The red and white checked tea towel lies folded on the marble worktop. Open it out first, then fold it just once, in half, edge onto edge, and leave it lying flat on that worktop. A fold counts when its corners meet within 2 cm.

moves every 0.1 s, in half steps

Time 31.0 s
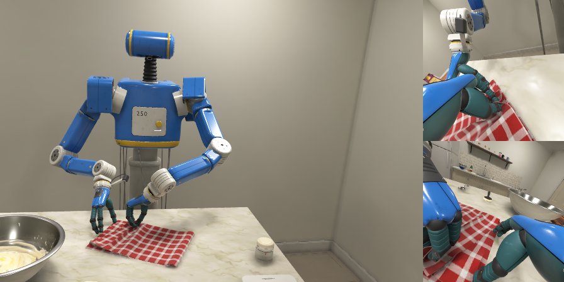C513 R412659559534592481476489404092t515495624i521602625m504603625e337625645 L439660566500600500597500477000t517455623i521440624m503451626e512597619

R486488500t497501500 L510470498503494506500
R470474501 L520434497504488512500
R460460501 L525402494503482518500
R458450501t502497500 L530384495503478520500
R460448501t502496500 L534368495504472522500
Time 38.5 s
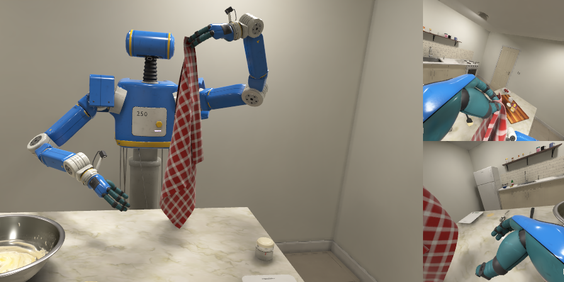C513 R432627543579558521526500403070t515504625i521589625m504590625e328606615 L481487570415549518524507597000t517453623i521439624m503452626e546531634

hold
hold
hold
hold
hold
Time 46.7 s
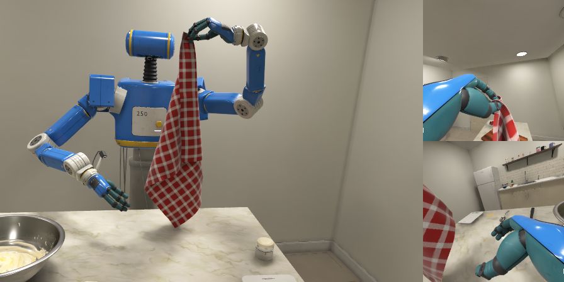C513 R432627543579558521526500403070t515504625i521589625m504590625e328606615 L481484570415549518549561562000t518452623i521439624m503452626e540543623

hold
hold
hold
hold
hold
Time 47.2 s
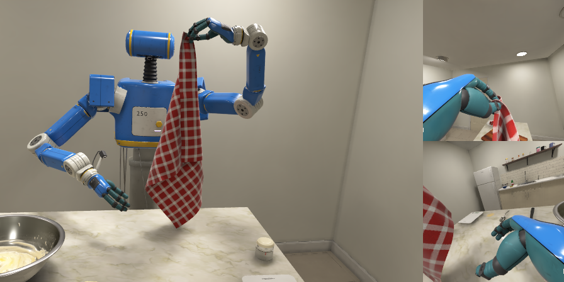C513 R432627543579558521526500403070t515504625i521589625m504590625e328606615 L481484570415549518549561562000t518452623i521439624m503452626e540543623

hold
hold
hold
hold
hold
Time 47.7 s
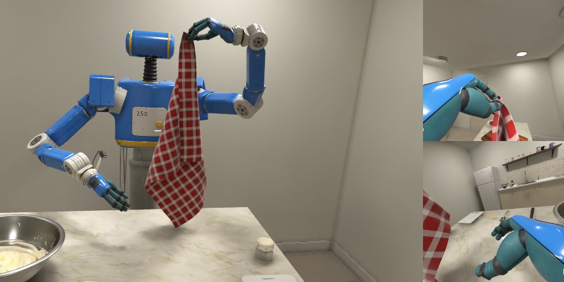C513 R432627543579558521526500403070t515504625i521589625m504590625e328606615 L481484570415549518549561562000t518452623i521439624m503452626e540543623

hold
hold
hold
hold
hold
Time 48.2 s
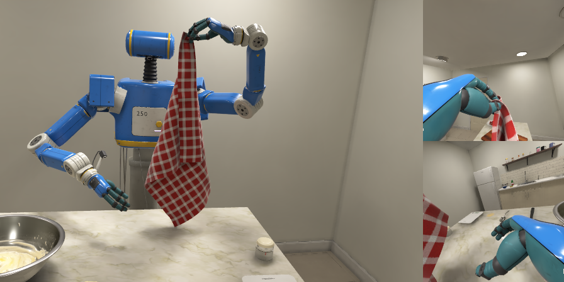C513 R432627543579558521526500403070t515504625i521589625m504590625e328606615 L481484570415549518549561562000t518452623i521439624m503452626e540543623

hold
hold
hold
hold
hold
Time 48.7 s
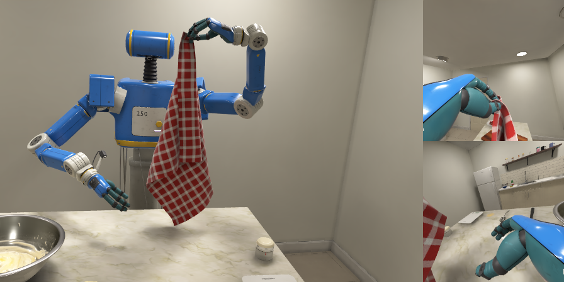C513 R432627543579558521526500403070t515504625i521589625m504590625e328606615 L481484570415549518549561562000t518452623i521439624m503452626e540543623

hold
hold
hold
hold
hold
hold
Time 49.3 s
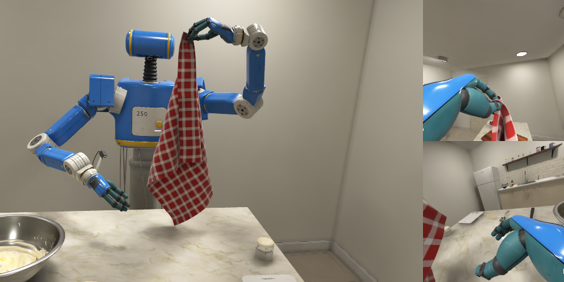C513 R432627543579558521526500403070t515504625i521589625m504590625e328606615 L481484570415549518549561562000t518452623i521439624m503452626e540543623

hold
hold
hold
hold
hold
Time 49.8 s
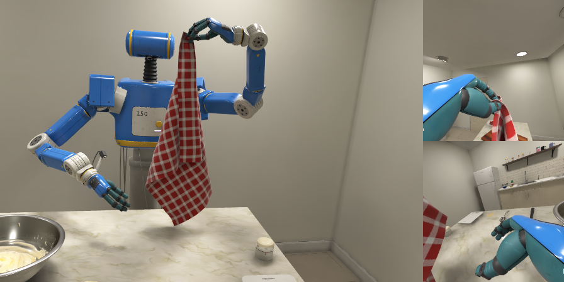C513 R432627543579558521526500403070t515504625i521589625m504590625e328606615 L481484570415549518549561562000t518452623i521439624m503452626e540543623

hold
hold
hold
hold
hold
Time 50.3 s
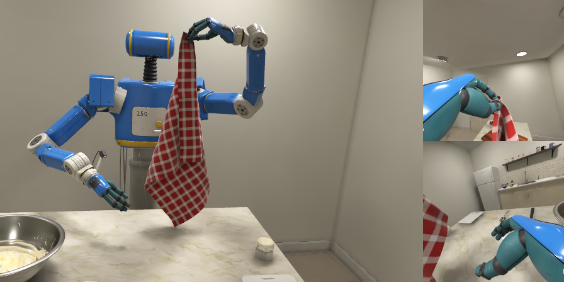C513 R432627543579558521526500403070t515504625i521589625m504590625e328606615 L481484570415549518549561562000t518452623i521439624m503452626e540543623

hold
hold
hold
hold
hold
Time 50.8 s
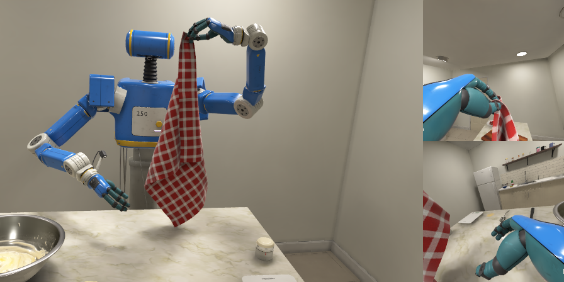C513 R432627543579558521526500403070t515504625i521589625m504590625e328606615 L481484570415549518549561562000t518452623i521439624m503452626e540543623

hold
hold
hold
hold
hold
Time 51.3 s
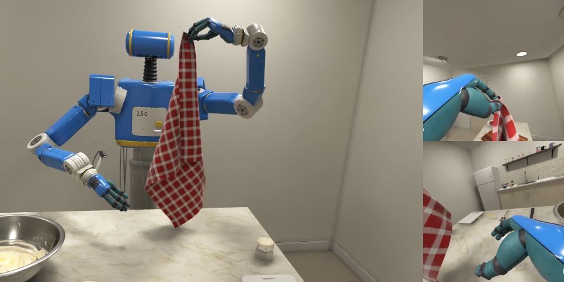C513 R432627543579558521526500403070t515504625i521589625m504590625e328606615 L481484570415549518549561562000t518452623i521439624m503452626e540543623

hold
hold
hold
hold
hold
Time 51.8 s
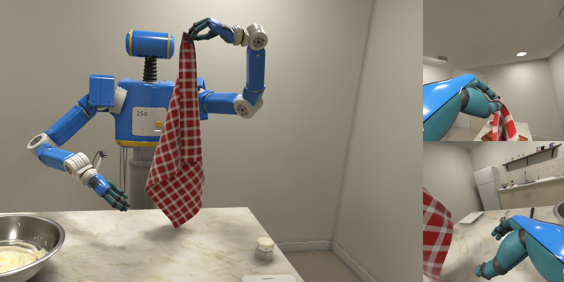C513 R432627543579558521526500403070t515504625i521589625m504590625e328606615 L481484570415549518549561562000t518452623i521439624m503452626e540543623

hold
hold
R499476506500498500500t500501500i500499500m500499500
R500450512500496500500t500510500i500493500m500496500
R501426518500494500500t500503500i500496500
R504412522500494500500t500502500i500496500m500495500
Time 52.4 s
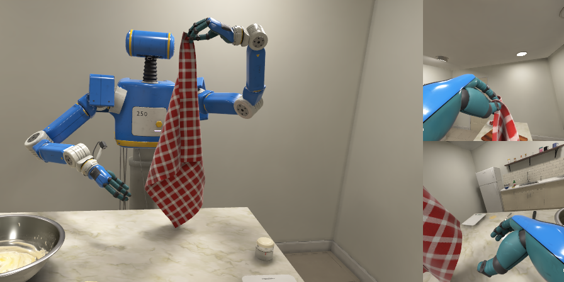C513 R432617545578558523529500404061t515510625i521585626m504586625e326603613 L481484570415549518549561562000t518452623i521439624m503452626e540543623

R504400526t500500499m500499500e484460476
R507392531500496500500t500510499i500493499m500497499
R507386533500496500500t500503500i500497500m500497500
R508382535500496500500t500505500i500496500m500496500
R510382537500496498500t501514498i500490499m500492499
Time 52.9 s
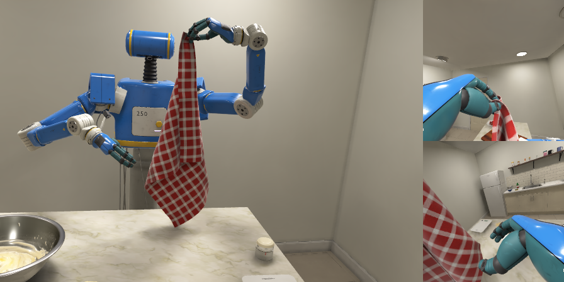C513 R434588553578558525531500405051t515515624i521579625m504581625e323592607 L481484570415549518549561562000t518452623i521439624m503452626e540543623

R513382540t500503500i500498500m500499500
R520380545502500498500t500497500i500502500m500499500
R526378550501504496500
R536374559503508491500
R545378564502512489500
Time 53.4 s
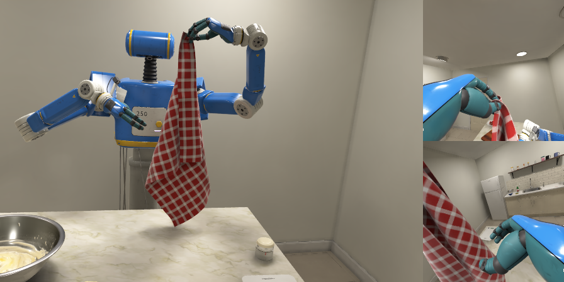C513 R440561564580555524529500404049t515515624i521579625m504579625e326580596 L480484570415549518549561562000t518452623i521439624m503452626e540543623

R551388565502514489500
R550406561503514493500
R550426557501514496500
R549440555500514498500
R551450552500514500500
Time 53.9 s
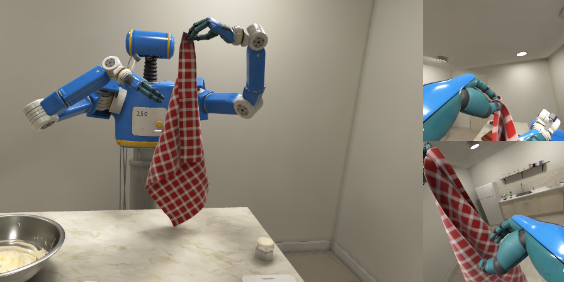C513 R455537579586550513515500401050t515515624i521579625m504579625e343564581 L481484570415549518549561562000t518452623i521439624m503452626e540543623

R548456547500514500500
R541466540500512500500
R529478532500510500500
R515488518
hold
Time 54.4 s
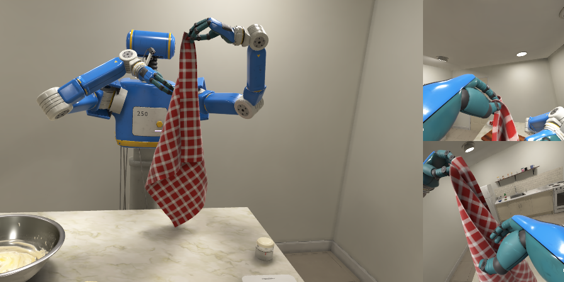C513 R463531586586550505506500400050t515515624i521579625m504579625e358551575 L481484571415549518549561562000t518452623i521439624m503452626e540543623

hold
hold
hold
hold
R494498503
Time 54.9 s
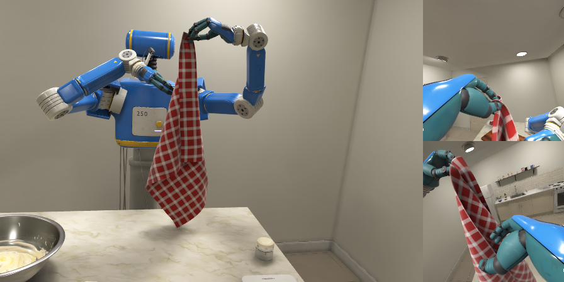C513 R463531586586550506507500400050t515515624i521579625m504579625e358551575 L481484570415549518549561562000t518452623i521439624m503452626e540543623

hold
hold
hold
hold
hold
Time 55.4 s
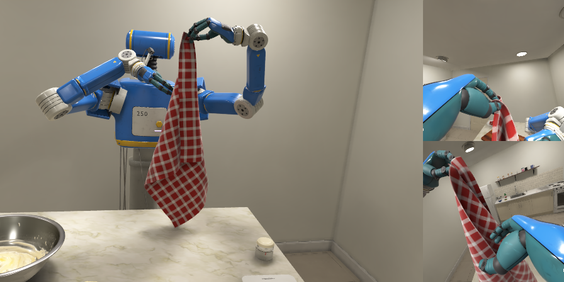C513 R462531586586550506507500400050t515515624i521579625m504579625e358552575 L481484570415549518549561562000t518452623i521439624m503452626e540543623

hold
hold
R507498495
R516498487
R524496486
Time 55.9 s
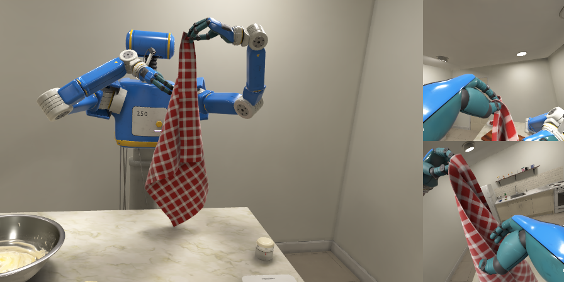C513 R465531584586550506507500400050t515515624i521579625m504579625e359552575 L481484570415549518549561562000t518452623i521439624m503452626e540543623

R527496490
R532498497
R534500507
R536502510498498500500
R536504512
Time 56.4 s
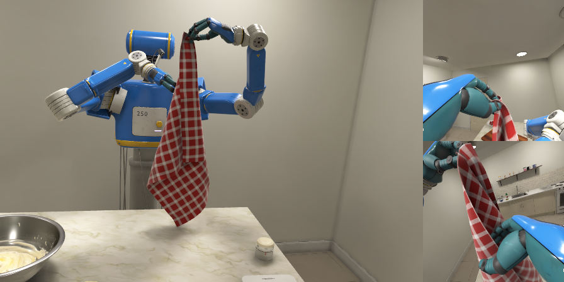C513 R473531584586550506507500400050t515515624i521579625m504579625e367551574 L481484570415549518549561562000t518452623i521439624m503452626e540543623

R532508511500496498500
R522512509500496500500t500501500
R507522505500494500500i500499500e494514501
R496536501500494500500i500500501
R490556500500494502500t500505500i500497500m500499500
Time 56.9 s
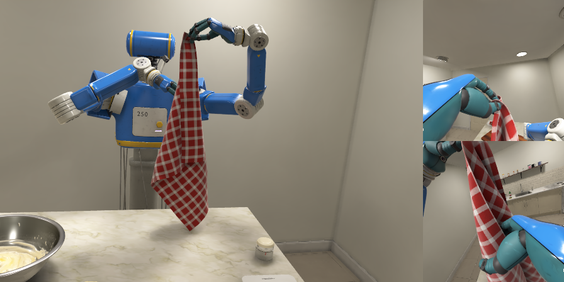C513 R478537585586551510512500401049t515515624i521579625m504579625e369554574 L481485570415549518549561562000t518452623i521439624m503452626e540543623

R488570500498494502500t500501500i500499500m500501500
R486582500499494504500t500505499i500496499m500498500
R486584500501494504500t500499500i500499500m500501500
R488584500501494504500t500503500i500497500m500499500e460556517
R488586500498494502500t500499500i500500501m500497500e459554521
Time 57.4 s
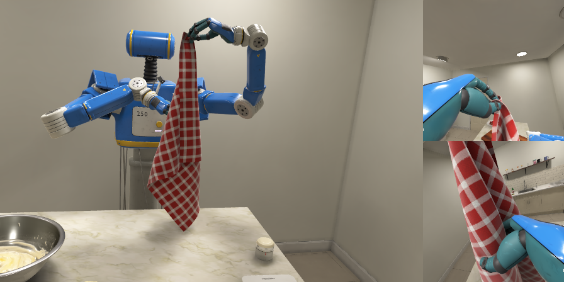C513 R476558584583553514517500401044t515518624i521576625m504579625e361569577 L481484570415549518549561562000t518452623i521439624m503452626e540543623

R486588500498494502500t500505500i500497500m500498500e459558525
R484590501501494504500t500511499i500493499m500496500e460556527
R484588501500494502500t501517497i500489498m500495499e458552529
R484586501498494502500t501512497e458548531
R484580501498496502500t500505499i500496499m500496499e465546532
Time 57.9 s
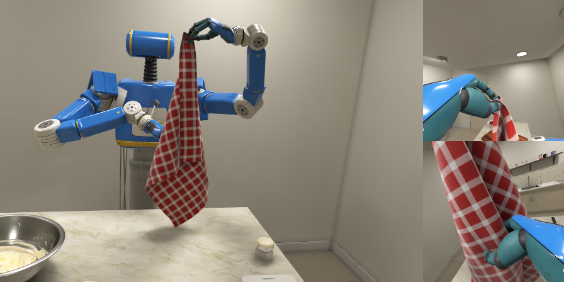C513 R472584584581556519523499403020t516534621i521565624m504572624e350583584 L481484570415549518549561562000t518452623i521439624m503452626e540543623

R484574501500496502500t499498501m500498500e469538531
R484572501500496502500t499485503i500510502m500503502e468534529
R486568498e472530529
R488554500500498500500m500503501
R492526501i500502500
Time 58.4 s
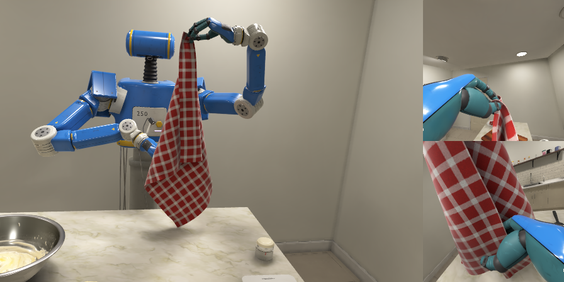C513 R469601584580556521525500403039t515520624i521574626m504574626e343591592 L481484570415549518549561562000t518452623i521439624m503452626e540543623

hold
hold
hold
hold
hold
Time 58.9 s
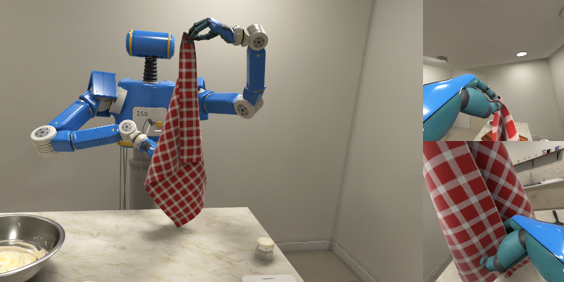C513 R469601584580556521525500403040t515519624i521574625m504574625e342592592 L481484570415549518549561562000t518452623i521439624m503452626e540543623

hold
hold
hold
hold
hold
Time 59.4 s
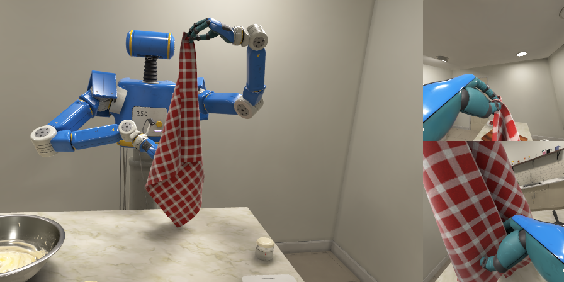C513 R469601584580556521525500403040t515519624i521574625m504574625e342592592 L481484570415549518549561562000t518452623i521439624m503452626e540543623

hold
hold
hold
hold
hold
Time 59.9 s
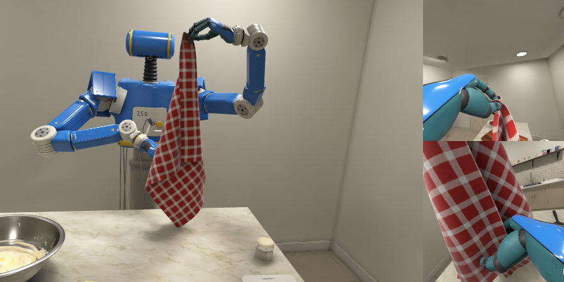C513 R469601584580556521525500403040t515519624i521574625m504574625e342592592 L481484570415549518549561562000t518452623i521439624m503452626e540543623

hold
R498498502
hold
hold
hold
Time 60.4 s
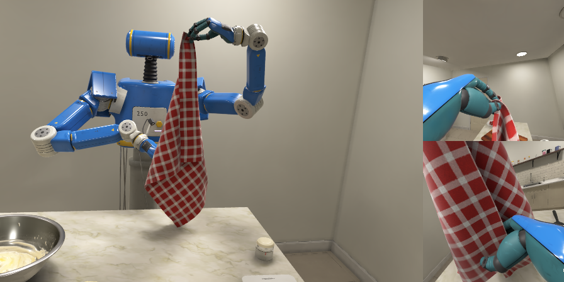C513 R469601584580556521525500403040t515519624i521574625m504574625e342592592 L481484570415549518549561562000t518452623i521439624m503452626e540543623

hold
hold
hold
hold
hold
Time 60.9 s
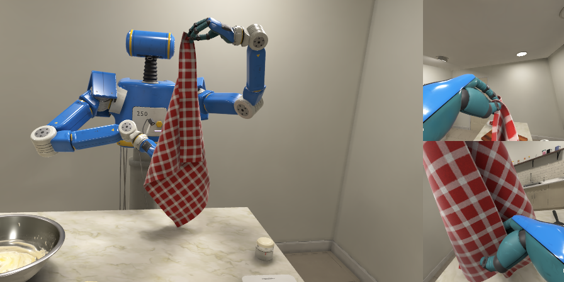C513 R469601584580556521525500403040t515519624i521574625m504574625e342592592 L481484570415549518549561562000t518452623i521439624m503452626e540543623

hold
hold
hold
hold
hold
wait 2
